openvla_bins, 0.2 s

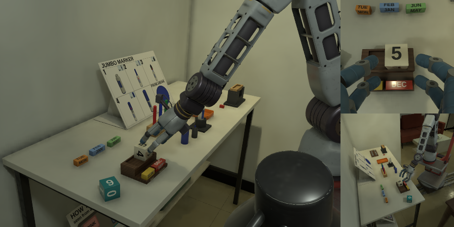R -53 87 940, -57 60 56, 49 -29 82, 54, tips 18 -35 146, 18 35 146, -18 35 146, -18 -35 146. Base. Camera 536, 5 -93 -37

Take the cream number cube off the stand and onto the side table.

124 132 131 128 128 128 110 128 128 128 128 128 128 128 128 128 128 128 128 128 128 128
